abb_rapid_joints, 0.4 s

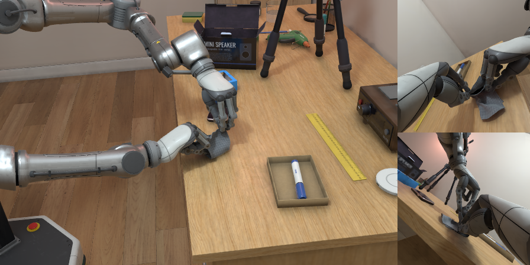R joints 70 -10 -73 38 -144 -10 -150, 611 423 20, 30 68 -67, 27 61 74, 0, tips 18 45 135, 18 56 136, 7 49 68, -11 46 60. L joints 8 78 -20 111 56 -32 23, 618 487 59, 26 -7 -96, -93 25 -27, 0, tips 18 -46 133, 26 -59 135, 7 -57 134, -11 -47 60. Torso joints 606. Camera 1196 -265 656, -56 63 -54, 77 63 -6
T_ROB_R: MoveAbsJ [70.4,-9.6,-72.5,37.9,-144.4,-10.2,-149.6], vmax, fine, tool0;
T_ROB_R: g_MoveTo 0.0;
T_ROB_R: Set_thumb [17.5,45.1,135.2];
T_ROB_R: Set_index [18.0,55.6,135.7];
T_ROB_R: Set_middle [7.0,48.5,67.7];
T_ROB_R: Set_ring [-11.0,46.4,60.3];
T_ROB_L: MoveAbsJ [7.9,77.9,-20.3,110.9,55.6,-31.9,23.5], vmax, fine, tool0;
T_ROB_L: g_MoveTo 0.0;
T_ROB_L: Set_thumb [17.9,-46.1,133.1];
T_ROB_L: Set_index [26.0,-58.5,135.2];
T_ROB_L: Set_middle [6.6,-57.3,134.2];
T_ROB_L: Set_ring [-10.8,-46.9,60.3];
Set_torso [605.8];

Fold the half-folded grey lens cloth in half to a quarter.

T_ROB_R: MoveAbsJ [70.5,-9.7,-72.7,37.8,-144.4,-10.3,-149.4], vmax, fine, tool0;
T_ROB_R: Set_thumb [19.5,61.7,128.9];
T_ROB_R: Set_index [21.3,38.0,128.6];
T_ROB_R: Set_middle [7.0,48.6,67.9];
T_ROB_R: Set_ring [-11.1,46.4,60.7];
T_ROB_L: MoveAbsJ [6.5,77.5,-19.4,111.2,54.4,-30.8,23.8], vmax, fine, tool0;
T_ROB_L: g_MoveTo 0.4;
T_ROB_L: Set_thumb [17.9,-53.8,130.1];
T_ROB_L: Set_index [24.8,-54.5,134.0];
T_ROB_L: Set_middle [6.3,-53.5,132.3];
T_ROB_L: Set_ring [-10.7,-46.2,60.6];
